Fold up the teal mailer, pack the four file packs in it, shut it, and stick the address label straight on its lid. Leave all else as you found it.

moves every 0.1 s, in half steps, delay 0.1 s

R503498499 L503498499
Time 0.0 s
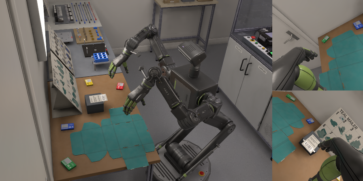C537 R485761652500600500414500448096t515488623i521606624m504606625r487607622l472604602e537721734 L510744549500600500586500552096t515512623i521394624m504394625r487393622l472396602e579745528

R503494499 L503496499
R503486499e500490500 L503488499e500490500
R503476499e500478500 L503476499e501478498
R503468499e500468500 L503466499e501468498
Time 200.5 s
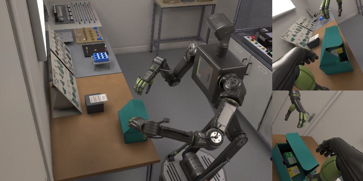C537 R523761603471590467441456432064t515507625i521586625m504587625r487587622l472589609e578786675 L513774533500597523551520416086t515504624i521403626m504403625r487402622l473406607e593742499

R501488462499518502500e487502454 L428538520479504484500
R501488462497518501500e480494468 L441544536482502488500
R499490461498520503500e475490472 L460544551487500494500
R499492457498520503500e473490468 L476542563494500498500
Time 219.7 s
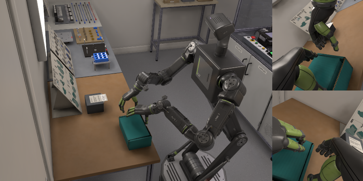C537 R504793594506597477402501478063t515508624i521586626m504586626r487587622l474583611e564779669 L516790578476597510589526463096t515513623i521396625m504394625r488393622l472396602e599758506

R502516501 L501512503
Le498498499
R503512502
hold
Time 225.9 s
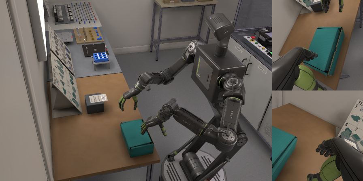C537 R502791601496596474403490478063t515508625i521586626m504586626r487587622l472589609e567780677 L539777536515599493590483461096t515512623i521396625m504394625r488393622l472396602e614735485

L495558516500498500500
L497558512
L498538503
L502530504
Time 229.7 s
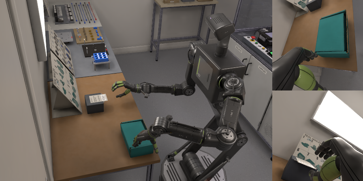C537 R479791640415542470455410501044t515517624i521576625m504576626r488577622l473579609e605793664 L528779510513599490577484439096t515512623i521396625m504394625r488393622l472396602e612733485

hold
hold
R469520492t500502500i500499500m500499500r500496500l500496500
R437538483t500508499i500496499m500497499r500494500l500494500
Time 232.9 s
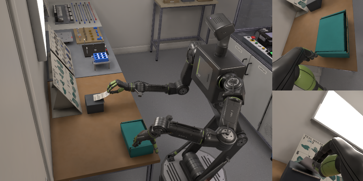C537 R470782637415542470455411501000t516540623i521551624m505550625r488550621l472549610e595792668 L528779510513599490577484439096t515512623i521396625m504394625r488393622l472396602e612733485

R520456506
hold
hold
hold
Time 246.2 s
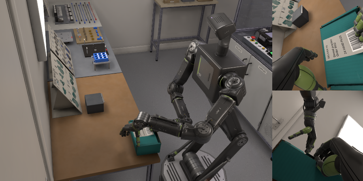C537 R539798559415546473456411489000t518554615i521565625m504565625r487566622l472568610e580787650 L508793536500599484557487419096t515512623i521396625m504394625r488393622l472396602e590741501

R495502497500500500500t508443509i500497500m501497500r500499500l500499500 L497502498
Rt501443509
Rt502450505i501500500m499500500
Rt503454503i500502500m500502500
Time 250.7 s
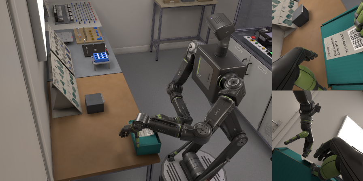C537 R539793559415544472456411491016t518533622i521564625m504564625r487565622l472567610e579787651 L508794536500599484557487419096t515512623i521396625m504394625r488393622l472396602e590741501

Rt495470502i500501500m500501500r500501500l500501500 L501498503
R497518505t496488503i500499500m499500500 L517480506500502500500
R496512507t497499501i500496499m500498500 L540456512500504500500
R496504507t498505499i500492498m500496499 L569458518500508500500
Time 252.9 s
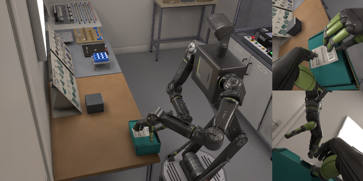C537 R538792559415545473456411489020t515530624i521565625m504565625r487566622l472568610e579787651 L529789543499599484551487415096t515512623i521396625m504394625r488393622l472396602e605741491

L508518505
L501514503
Rt498486501 L499512502
R500502504 L501508503
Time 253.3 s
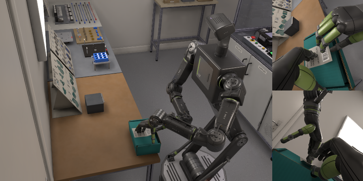C537 R538792559415545473456411490020t515530624i521565625m504565625r487566622l472568610e579787651 L530793543498599485551488415096t515512623i521396625m504394625r488393622l472396602e605743491

R501496503 Lm500499500
R507494504t497486501
R511494505t498488501 Lm500498500
R509496504t498491501
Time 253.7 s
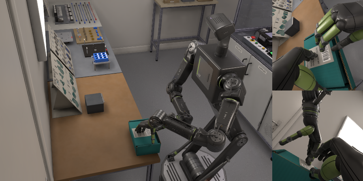C537 R539791559415545473456411489028t514522625i521565625m504565625r487566622l472568610e579787652 L530793543498599485551489415096t515512623i521396625m504395625r488393622l472396602e606743491

R505498503t499494501
Rt501504500
Rt502511499 Lm500497501
Rt502514499i500496500m500495500r500495500l500495500
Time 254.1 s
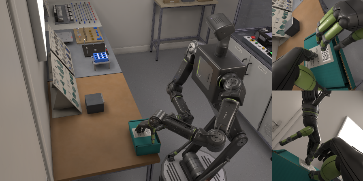C537 R540791559415546473456411489029t514521625i521565625m504565625r487566622l472568610e579787652 L530793543498599485551489415096t515512623i521396625m504395625r488393622l472396602e606743491

R501490503
R502482501t501507499r500494500l500494500
R502478501t500506499i500496500m500496500r500496500l500495500 Lm501496500
R508482503t500505500i500496500r500497500
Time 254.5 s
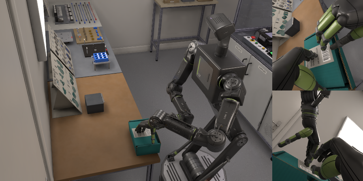C537 R540788559415546473456411489013t515532624i521561625m504560625r487560622l472562610e579787652 L530793543497599485551489415096t515512623i521396625m504395626r488393622l472396602e606743491

R537494505504506498500
R563512505508514495500t500501500i500499500e541510474 Lm500496499
R559536505507512497500t501508497i500496499m500497499
R534556503504506500500t500504499i500499500m500499500 Lm500495499
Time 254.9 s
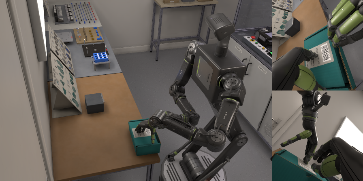C537 R550791560415548481453412488006t515537624i521557625m504557625r487558622l472560610e586788648 L530793543497599485551489415096t515512623i521396625m504394625r488393622l472396602e606743491

R509564501t501509498i500496499m500498499
R492560497t501511496i500495498m500498499
R489536498t499496502i500501501m500501501 L501504503498500496500
R496512502t499493502m500502501
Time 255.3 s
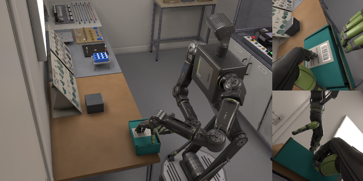C537 R550803560414548482453412488000t516544622i521555624m504555624r487558622l472560610e589789646 L530793543498599485551489415096t515512623i521396625m504394625r488393622l472396602e606743491

Ri500502501
hold
R499498502 Lm499496500
R491498499
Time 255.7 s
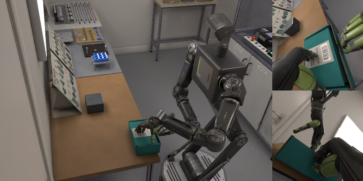C537 R550803560414548482453412488005t515537624i521557625m504557625r487558622l472560610e589789647 L530793543498599485551488415096t515512623i521396625m504394625r488393622l472396602e605743491

R482498498
R478496498 L502506504
R476496496
R472496496500502500500 Lm501499500
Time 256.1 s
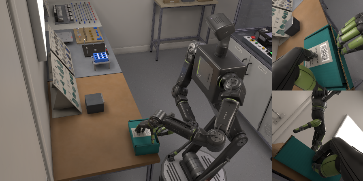C537 R546803559414548482453412488004t515537624i521555625m504556624r487558622l472560610e587788646 L530793543498599485552489415096t515512623i521396625m502390625r488393622l472396602e605743492

R473496497i500502500 Lm502501501
R484498499i500503500 Lm502504501
Ri500503501m500503502 L503504502497500498500m503505501
R499498502i500503501 Lm503506502
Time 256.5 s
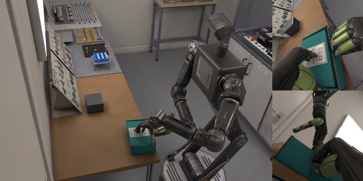C537 R542803558414548483453413488004t515537624i521556624m504556624r487558622l472560610e586788645 L529793543498599485552488415096t515512623i521396625m503388624r488393622l472396602e605743492

Lm503507502
Ri500503501m500504501 Lm502507502
L500502500m502507501
L481486497498504496500m501508501
R501498506i500503501m500503501 L457474493497508498500m501507501
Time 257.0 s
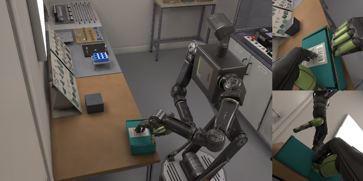C537 R542803558414548483453413488006t515537624i521558625m504558625r487558622l472560610e585788645 L529793543498599485551488415096t515512623i521396625m505393625r488393622l472396602e604743492

R501500524i500500501m500501500 L438484496498510499500m499501500
R498500539i500499500m500499500 L439510499498510499500m499497500e451496532
R499498531i500498499m500498499 L464518501
R500498512m500498500 L492512502m499497500
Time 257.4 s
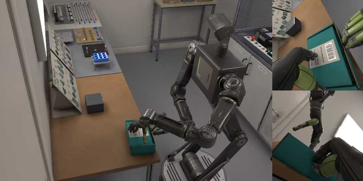C537 R542803563414549483453413488007t515537624i521558626m504559626r487558622l472560610e585789651 L516792542498599484545487412096t515512623i521396625m505396626r488393622l472396602e594741498

R494498498 L513510501
R484500495 L521510504498498499500m499495500
R481500497e484494495 L526510507498498499500
R479500499 L530510510498498499500m502497500
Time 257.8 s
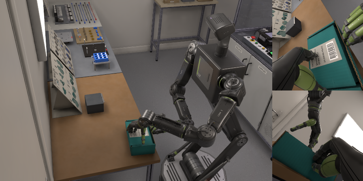C537 R540803563414548482453412488004t515537624i521556625m504556625r487558622l472560610e583788650 L518792542497599485546488412096t515512623i521396625m502393625r488393622l472396602e597742497

R477500499 L530508510498498496500
R478500498m500503501 L528508508498496496500m503501500
R478500498i500502501 L531508508m503503501
R481498497m500503501 L532508509498498496500m503504501
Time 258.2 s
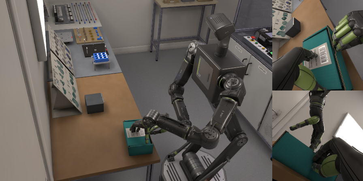C537 R536803562414548483453412488004t515537624i521556625m504556625r487558622l472560610e581787649 L523793544497599485549489413096t515512623i521396625m503390624r488393622l472396602e601743494

R481498497i501503501 L532506506m503504501
R481498497m499503501 L532506506498498496500m503505501
R486498500 L521506504
Ri500504502m499504502 L512506503m502505502
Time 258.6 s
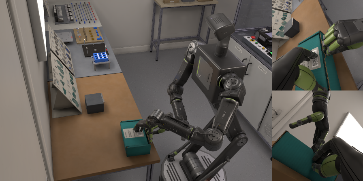C537 R532803561414548483453413488004t515537624i521556625m504556624r487558622l472560610e580787648 L528793545497599486550489414096t515512623i521396625m504392624r488393622l472396602e604743492

Rm500504502
Ri500504502
Ri500504501 Lm502504501
Ri500504501
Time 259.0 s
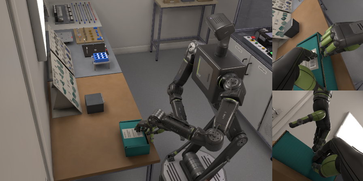C537 R532803561414549482453413488006t515537624i521557626m504558626r487558622l472560610e580787648 L529793545497599486550489414096t515512623i521396625m505394625r488393622l472396602e604743492

Lm501504501
Ri500504501m500502501 L512506500
L518504502
L503484499496496495500m501503501
Ri501505500m500501501 L476458496495490492500
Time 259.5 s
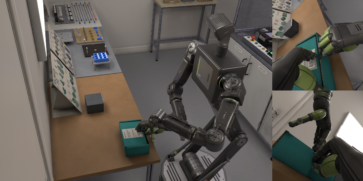C537 R532803561414548483453413488007t515537624i521559626m504559626r487558622l472560610e580787648 L530792545499599485551487415096t515512623i521396625m505396626r488393622l472396602e604742492

Rm500499500 L444456497494484491500m499499500
Ri501501500m500498499 L422476499493478488500m499497499
L414488497493474486500m499497499
Ri500499500 L413488494493472486500
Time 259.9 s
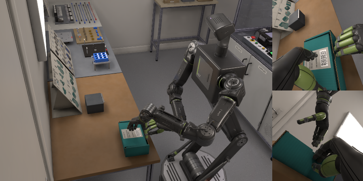C537 R531803561414548483453413488007t515537624i522561626m504558626r487558622l472560610e580787648 L514786544511598481562479424096t515512623i521396625m504394625r488393622l472396602e589739501

Ri499498499 L415484495493472488500
L419484496492474490500e427464572
Ri499498500 L449516498494482494500e454484553
L484554499
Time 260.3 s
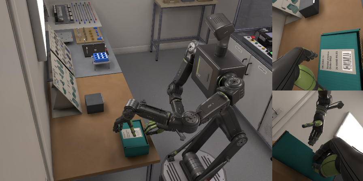C537 R531803561414548482453413488006t515537624i521559625m504558626r487558622l472560610e580786648 L498786542523595480572470438096t515512623i521396625m504394625r488393622l472396602e575733515

Ri500499500 L510556499
L519528503499500502500
L525510506
L522504510
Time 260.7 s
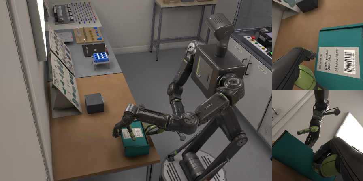C537 R532803561414548482453413488005t515537624i521557625m504557625r487558622l472560610e580787648 L501794543522595480573470438096t515512623i519394624m504394625r488393622l472396602e578738513

L519504507i502500500
L516504505
Li504501501
hold
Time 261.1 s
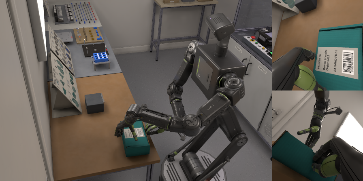C537 R532803561414548482453413488004t515537624i521556625m504556625r487558622l472560610e580787648 L503794543522596481573471439096t515512623i518393624m504394625r488393622l472396602e579738511

Ri501502501 Li505502501
Rm500502501 L507502504
Li505503501
Ri500503501
R499498502t500498500i500505501m500504501r500502500l500502500 L504500505i505504502
R524482511i500506501m500505501 L492474502
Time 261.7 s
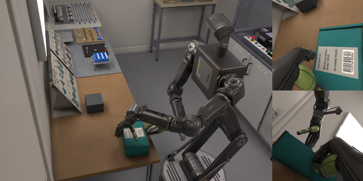C537 R532803561414548482453413488004t515537624i521556625m504556625r487558622l472560610e580787648 L503794543522596480574470439096t515512623i521392623m504394625r488393622l472396602e579739511

R552462522t500496500i500509501m500507501r500503500l500504500 L478442498
R553444532t500492500i500509500m500509500r500507500l500507500 L492430476502502501500i499501501
R537428536t500496500i500502500m500502500r500504500l500504500e494500532 L520438454504504505500i497499500
R519422541501500498500t500487500i500510499m500511499r500510500l500510500e484496535 L541456429506504506500i497498499
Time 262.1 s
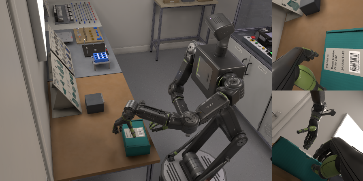C537 R541794566414549482453413488019t515531624i521566626m504565626r487563622l472565610e581788654 L501783539522596481573471438096t515512623i524396625m504394625r488393622l472396602e580733508

R507424552502500494500t500496500i500502500m500502500r500504500l500504499e485498542 L551470417506504506500
R498434563502502489500t500486500i500513500m500513500r500511500l500513500e486498548 L555480414506504506500
R492440571503502485500t500497500i500503500m500504500r500504500l500505500e486494551 L556480417506504506500
R488440578504502483500t500486500i500513500m500513500r500513500l500514500e486492551 L555478419507502507500
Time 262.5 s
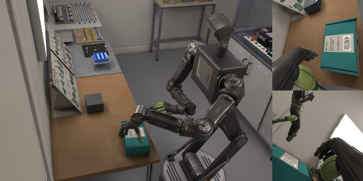C537 R542779578418555483447416487038t515521624i521574626m504574626r487572622l472576610e578787665 L512777521516598485572478434096t515512623i522394624m504394625r488393622l472396602e595733494

R487442575504502483500t500480500i500519500m500519500r500517501l500518497e486490543 L552482424507502507500
R494460551502502489500r500517500 L535488449
Rr500513499 L515494481
R500498504l500503499
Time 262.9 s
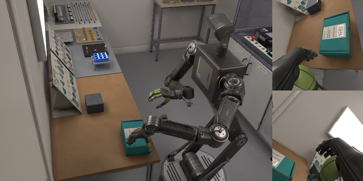C537 R540769590424563485438422486076t514501625i521593626m504593626r487590622l472594607e576786672 L521774507511599488572484432096t515512623i522394624m504394625r488393622l472396602e605732488

Rl500501500
L501496503
hold
hold
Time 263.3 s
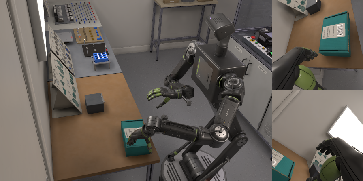C537 R540769590424563486439422486080t515499624i521594626m504594626r487595621l472596607e577786671 L521774507512599488572483433096t515512623i522394624m504394625r488393622l472396602e604732488

hold
R502498501 L502496501
hold
hold
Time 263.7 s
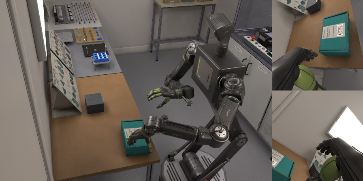C537 R540769590424563486439422486080t515499624i521594626m504594626r487595621l472596607e577786671 L521774507512599488572483433096t515512623i522394624m504394625r488393622l472396602e604732488

hold
hold
hold
hold
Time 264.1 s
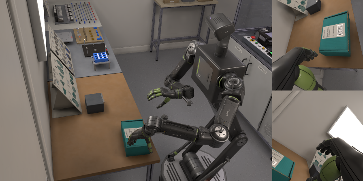C537 R540769590424563486439422486080t515499624i521594626m504594626r487595621l472596607e577786671 L521774507512599488572483433096t515512623i522394624m504394625r488393622l472396602e604732488

done
